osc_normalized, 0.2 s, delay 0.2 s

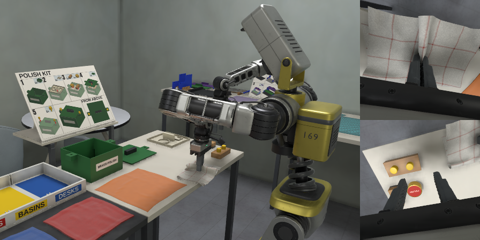R 394 -173 148, 0 1 -100, 0 100 1, 50. L 373 12 21, 1 0 -100, -8 100 0, 3. Base. Camera -290 1190 610, 53 -80 -27, -83 -56 4

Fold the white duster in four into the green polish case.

[0.000, 0.000, 0.000, 0.000, 0.000, 0.000, 0.08, 0.009, -0.001, 0.074, 0.002, 0.008, 0.000, 1.00, 0.000, 0.000, 0.000]
